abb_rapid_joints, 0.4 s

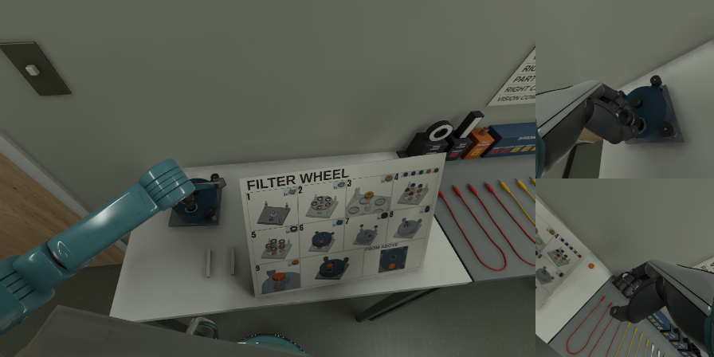R joints 39 57 5 99 71 -98 -11, 468 -438 343, 0 0 -100, 92 39 0, 34, tips 15 22 125, 24 72 125, 6 71 125. L joints 18 37 -35 122 2 -101 78, 420 277 98, 0 0 -100, -77 -64 0, 26, tips 16 -26 124, 24 -68 125, 6 -67 125. Torso joints 372. Base. Head 10 52. Camera 121 13 621, 60 11 -79, 18 -98 0
T_ROB_R: MoveAbsJ [39.4,56.6,5.2,99.4,71.1,-98.0,-11.2], vmax, fine, tool0;
T_ROB_R: g_MoveTo 34.5;
T_ROB_R: Set_thumb [15.2,22.0,124.6];
T_ROB_R: Set_index [24.2,71.7,125.5];
T_ROB_R: Set_middle [6.1,71.2,125.2];
T_ROB_L: MoveAbsJ [18.4,37.4,-34.9,121.6,2.4,-101.5,77.8], vmax, fine, tool0;
T_ROB_L: g_MoveTo 26.2;
T_ROB_L: Set_thumb [15.8,-26.4,123.9];
T_ROB_L: Set_index [23.7,-67.7,125.1];
T_ROB_L: Set_middle [6.0,-67.4,124.9];
Set_torso [372.2];
Set_base [0.0,0.0,0.0];
Set_head [10.3,52.1];

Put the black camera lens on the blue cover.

T_ROB_R: Set_thumb [15.4,22.1,124.3];
T_ROB_R: Set_index [23.8,71.6,125.2];
T_ROB_R: Set_middle [6.2,71.0,125.2];
T_ROB_L: MoveAbsJ [17.5,37.5,-36.0,121.3,0.5,-100.3,78.1], vmax, fine, tool0;
T_ROB_L: g_MoveTo 11.5;
T_ROB_L: Set_thumb [17.1,-44.0,118.7];
T_ROB_L: Set_index [22.5,-58.2,122.2];
T_ROB_L: Set_middle [5.6,-58.8,121.8];
Set_base [0.1,-0.2,0.0];
